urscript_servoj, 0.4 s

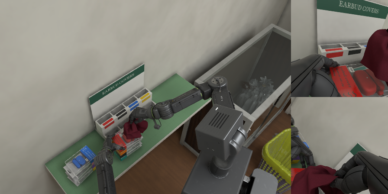R joints 64 70 -80 129 21 -45 69, 510 -192 1075, 36 16 -92, 89 26 39, 0, tips 17 34 105, 18 46 107, 4 42 106, -9 34 100, -24 40 92. L joints 48 15 -62 73 76 -37 26, 548 -103 968, -30 -68 -67, -91 41 -1, 81, tips 15 9 104, 20 -89 104, 3 -87 106, -10 -88 102, -23 -80 90. Torso joints 833. Base. Camera 93 479 2207, 30 -57 -76, -87 -49 3
servoj([1.1112, 1.2217, -1.3998, 2.2487, 0.3701, -0.7790, 1.2003]) # right
rq_move(255) # right
set_thumb([0.017, 0.034, 0.105]) # right
set_index([0.018, 0.046, 0.107]) # right
set_middle([0.004, 0.042, 0.106]) # right
set_ring([-0.009, 0.034, 0.100]) # right
set_little([-0.024, 0.040, 0.092]) # right
servoj([0.8303, 0.2628, -1.0824, 1.2791, 1.3306, -0.6513, 0.4536]) # left
rq_move(0) # left
set_thumb([0.015, 0.009, 0.104]) # left
set_index([0.020, -0.089, 0.104]) # left
set_middle([0.003, -0.087, 0.106]) # left
set_ring([-0.010, -0.088, 0.102]) # left
set_little([-0.023, -0.080, 0.090]) # left
set_torso([0.833])
set_base([0.000, 0.000, 0.0000])

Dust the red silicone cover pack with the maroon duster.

servoj([1.1123, 1.2212, -1.4005, 2.2461, 0.3719, -0.7772, 1.1990]) # right
set_thumb([0.020, 0.075, 0.077]) # right
set_index([0.015, 0.017, 0.091]) # right
set_middle([0.004, 0.029, 0.098]) # right
set_ring([-0.009, 0.034, 0.099]) # right
servoj([0.8275, 0.2585, -1.0840, 1.2704, 1.3313, -0.6492, 0.4496]) # left
rq_move(33) # left
set_thumb([0.013, -0.017, 0.107]) # left
set_index([0.018, -0.073, 0.108]) # left
set_middle([0.004, -0.077, 0.106]) # left
set_ring([-0.010, -0.085, 0.103]) # left
set_little([-0.023, -0.081, 0.089]) # left
